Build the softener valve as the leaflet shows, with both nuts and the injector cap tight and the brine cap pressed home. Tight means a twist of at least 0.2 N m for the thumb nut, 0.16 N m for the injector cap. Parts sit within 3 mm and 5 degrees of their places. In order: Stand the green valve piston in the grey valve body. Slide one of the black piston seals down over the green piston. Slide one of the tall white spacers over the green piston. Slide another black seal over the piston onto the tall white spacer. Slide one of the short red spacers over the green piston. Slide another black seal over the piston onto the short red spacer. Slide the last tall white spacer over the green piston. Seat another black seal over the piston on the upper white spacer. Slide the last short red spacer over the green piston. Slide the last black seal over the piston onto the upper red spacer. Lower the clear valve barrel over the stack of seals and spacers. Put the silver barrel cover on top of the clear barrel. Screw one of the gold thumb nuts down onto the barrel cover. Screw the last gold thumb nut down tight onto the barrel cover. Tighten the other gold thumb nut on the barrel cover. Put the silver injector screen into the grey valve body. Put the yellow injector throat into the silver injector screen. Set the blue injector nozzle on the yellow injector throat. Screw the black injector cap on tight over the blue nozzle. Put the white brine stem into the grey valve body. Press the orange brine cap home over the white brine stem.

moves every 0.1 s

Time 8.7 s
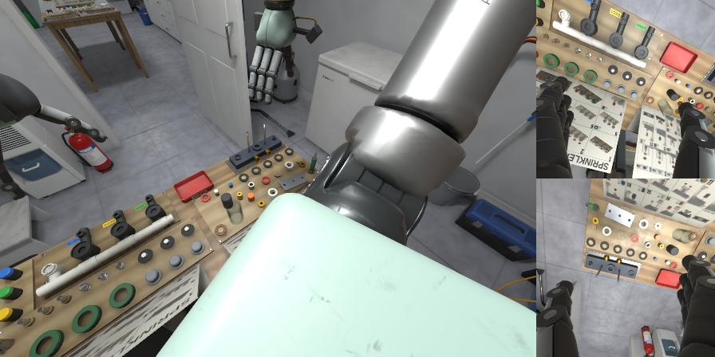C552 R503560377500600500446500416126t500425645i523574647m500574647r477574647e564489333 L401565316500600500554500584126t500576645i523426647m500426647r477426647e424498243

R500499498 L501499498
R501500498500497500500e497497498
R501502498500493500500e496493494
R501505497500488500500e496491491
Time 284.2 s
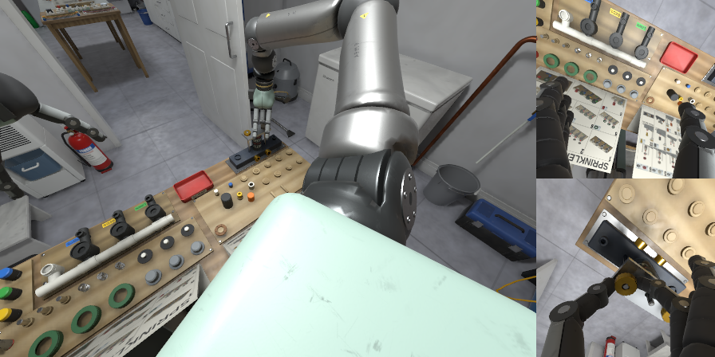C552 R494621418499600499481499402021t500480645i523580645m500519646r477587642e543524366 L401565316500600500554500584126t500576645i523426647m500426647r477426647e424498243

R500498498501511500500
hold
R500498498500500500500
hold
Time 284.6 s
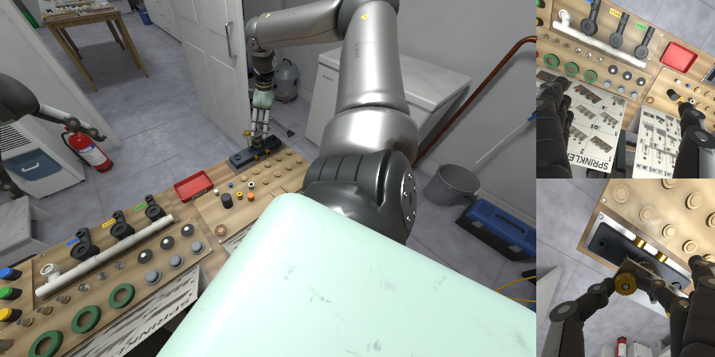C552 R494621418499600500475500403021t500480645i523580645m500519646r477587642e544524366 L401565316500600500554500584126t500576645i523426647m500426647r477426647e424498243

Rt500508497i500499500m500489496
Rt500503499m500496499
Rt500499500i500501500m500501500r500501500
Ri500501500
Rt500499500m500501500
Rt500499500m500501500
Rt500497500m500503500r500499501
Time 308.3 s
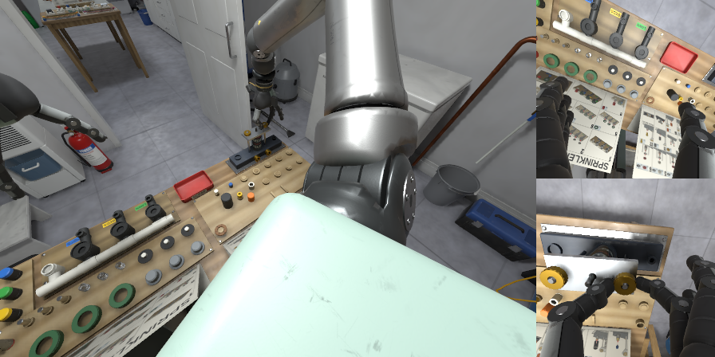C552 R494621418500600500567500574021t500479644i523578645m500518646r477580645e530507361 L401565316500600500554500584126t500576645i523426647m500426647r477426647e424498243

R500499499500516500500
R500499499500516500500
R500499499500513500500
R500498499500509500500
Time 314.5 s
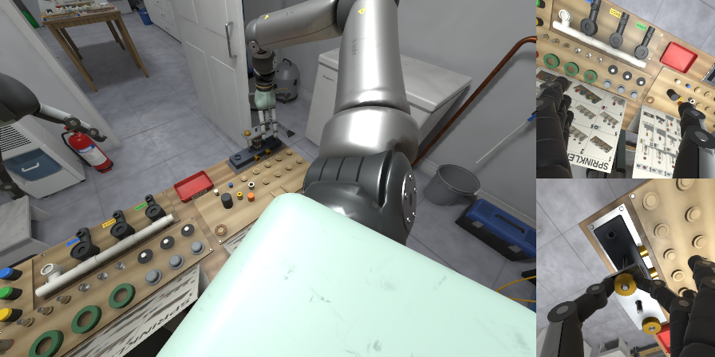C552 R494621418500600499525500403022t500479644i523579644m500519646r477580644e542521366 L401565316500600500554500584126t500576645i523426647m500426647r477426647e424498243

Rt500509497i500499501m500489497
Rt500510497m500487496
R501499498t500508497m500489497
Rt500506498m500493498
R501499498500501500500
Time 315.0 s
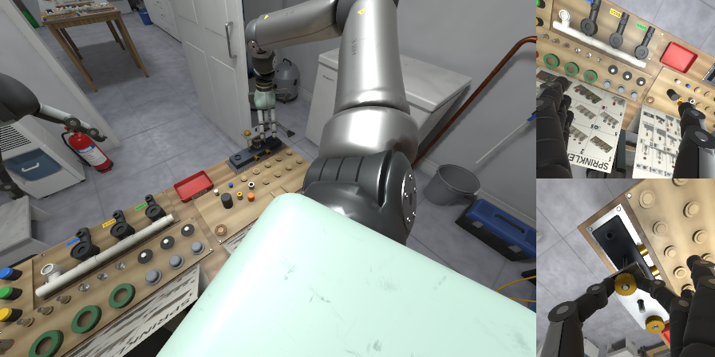C552 R494621418500600499519499402021t500479644i523578645m500519646r477578645e542522366 L401565316500600500554500584126t500576645i523426647m500426647r477426647e424498243

R501499498500504500500t500507498m500492498
R501499498501508500500t500508497m500490497
R500499498501512500500t500510497m500488496
R500499498500515500500t500511496m500486495
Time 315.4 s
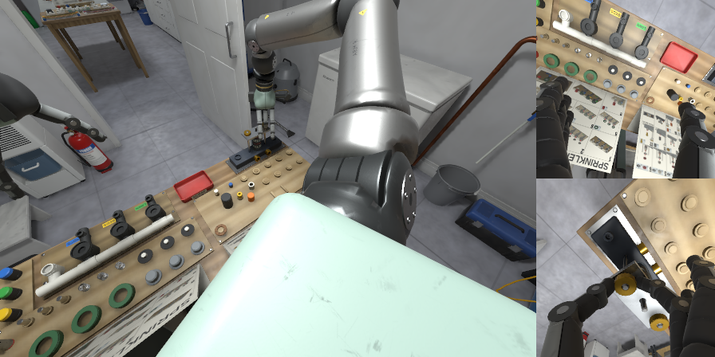C552 R494621418500600500510500401021t500479644i523578645m500519646r477578645e542522366 L401565316500600500554500584126t500576645i523426647m500426647r477426647e424498243

R500499498500516500500t500507498m500492498r500499500
R500499498500516500500t500505498i500501499m500494498r500501499
R500499498500514500500i500502499r500502499
R500499498500510500500r500503499
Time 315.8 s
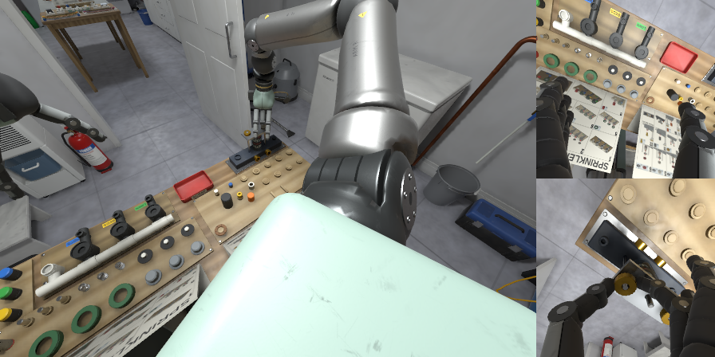C552 R494621418500600499484499401022t500479644i523578645m500519646r477578645e543523366 L401565316500600500554500584126t500576645i523426647m500426647r477426647e424498243

R500499498500505500500t500506498
Rt500507498m500492498
Ri500499500r500499501
Rr500498501
Rt500509497m500490497
R500499499501504500500t500510496m500488496
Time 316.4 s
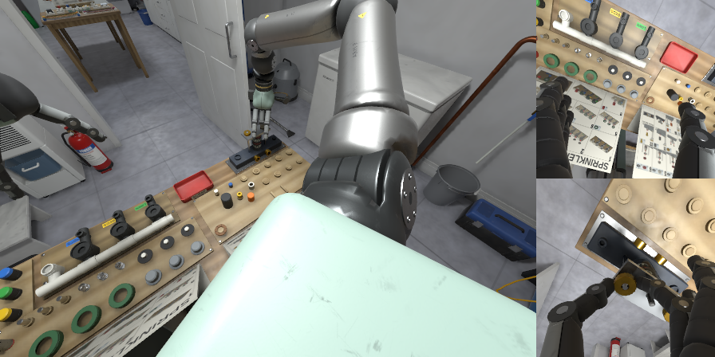C552 R494621418500600499480499402022t500479644i523578644m500519646r477579645e542524366 L401565316500600500554500584126t500576645i523426647m500426647r477426647e424498243

R500499499501508500500t500511496i500499501m500486495
R501499499500512500500t500509497m500488497r500499500
R501499499500515500500t500508498m500491498
R500499499501516500500t500506498m500493498
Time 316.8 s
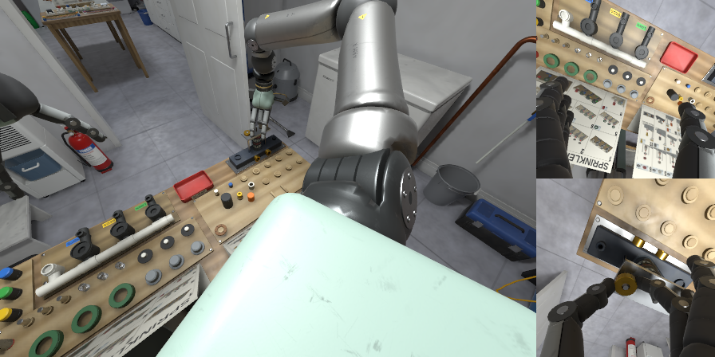C552 R494621418500600499467499406021t500480644i523578645m500519646r477578645e543524367 L401565316500600500554500584126t500576645i523426647m500426647r477426647e424498243

R500499498501516500500t500507498m500490497
R499499499500514501500t500509497m500489497
R497499501500512501500t500510496m500488496
R495498503t500511496m500489496
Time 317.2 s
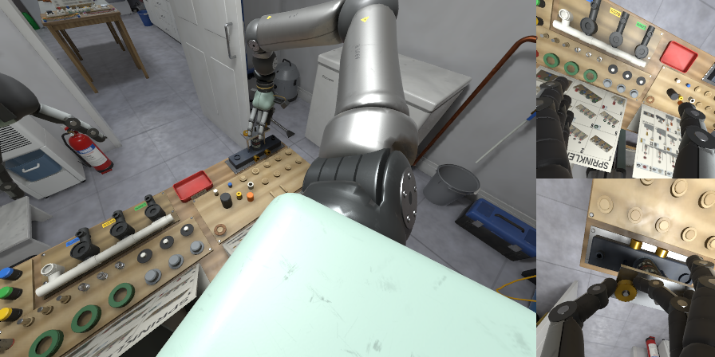C552 R495622418500600499449499414017t500481644i523578645m500516646r477581643e543526367 L401565316500600500554500584126t500576645i523426647m500426647r477426647e423498244

R494498504501506501500t500509497m500486494
R493498504501505501500t500508498m500486495
Rt500507498m500487496
Rm500489496
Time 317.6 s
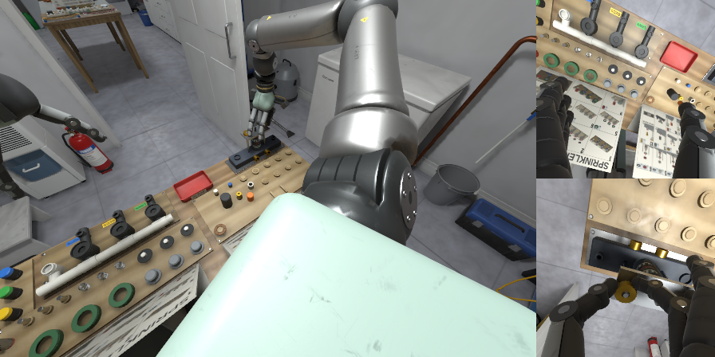C552 R495622418500600499448499414015t500482644i523578645m500515645r477581643e543526368 L400565316500600500554500584126t500576645i523426647m500426647r477426647e424498244

Rt500506498
Rm500491497
Rt500505498
Rt500505499m500492498
hold
R493497505501501501500
R493498505501496501500t500505499m500493498e497502501
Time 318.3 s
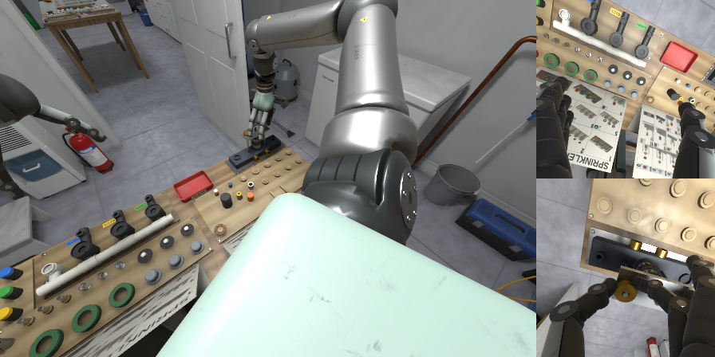C552 R495621418500600498450499413016t500481644i523578645m500516646r477581644e543525368 L400565316500600500554500584126t500576645i523426647m500426647r477426647e424498244

R493498504501490501500t500504499m500493498
R494498503501484501500t500504499i500501499m500494498r500499501
R495498502501484501500t500504499i500503498m500494498r500502499
R496498500501488501500t500503499i500505497r500504498
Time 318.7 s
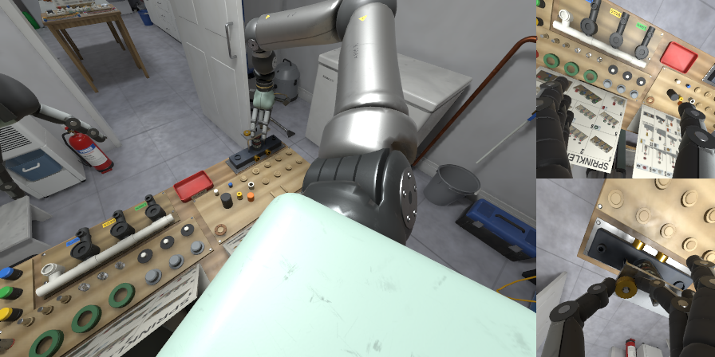C552 R495621418500600499469499405020t500480645i523578645m500518646r477579645e543525367 L401565316500600500554500584126t500576645i523426647m500426647r477426647e424498244

R496498500501493501500t500504499m500492498r500504498
Rt500505498m500491497r500502499
Rt500506498i500500501m500490497r500499500
Ri500498501r500498501
Rt500505499m500492498r500498501
Rt500502499i500499500m500497499r500501500
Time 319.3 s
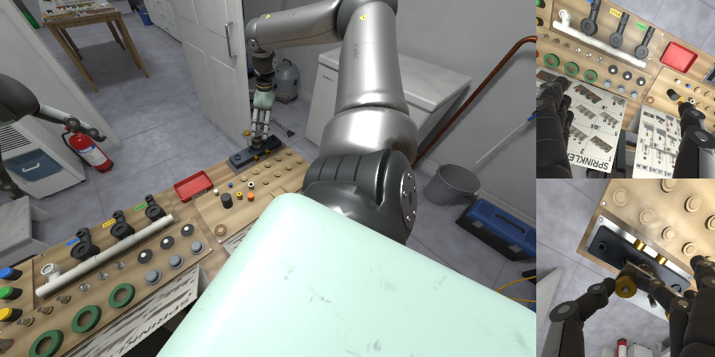C552 R495621418500600499474499403020t500480645i523580644m500518646r477580644e543525367 L401565316500600500554500584126t500576645i523426647m500426647r477426647e424498243

Rt500499500i500502499m500501500
hold
Rt500499500m500501500
Rt500499500
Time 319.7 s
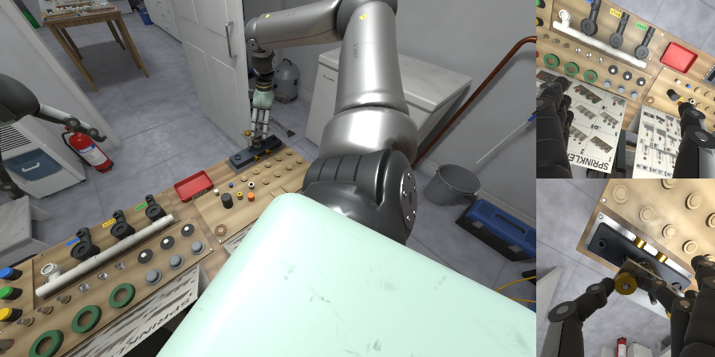C552 R494621418500600499475499403025t500478645i523582643m500521647r477582643e543525367 L401565316500600500554500584126t500576645i523426647m500426647r477426647e424498243

Rt500497500m500502500
R501499498t500495500i500506497m500505500r500506497
Ri500512493m500505500r500513492
R501499498i500515490r500513491
Ri500513491r500512491
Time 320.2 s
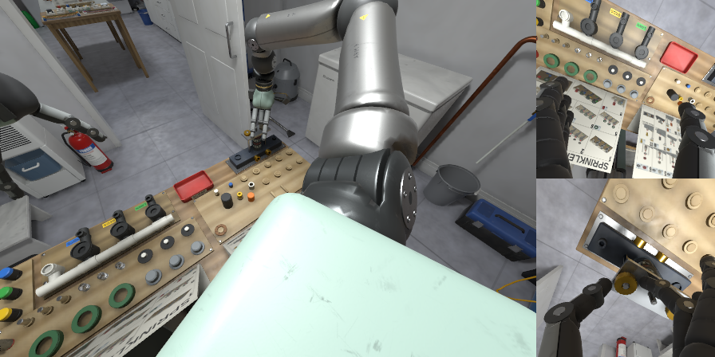C552 R494621418500600500475499403033t500474645i523591638m500525646r477591638e543525367 L401565316500600500554500584126t500576645i523426647m500426647r477426647e424498243

R501495498i500510492m500502500r500510492
R501491499500499500500r500507495
R501492499500490500500i500504497m500501500
R501496498500479500500m500499500r500503498
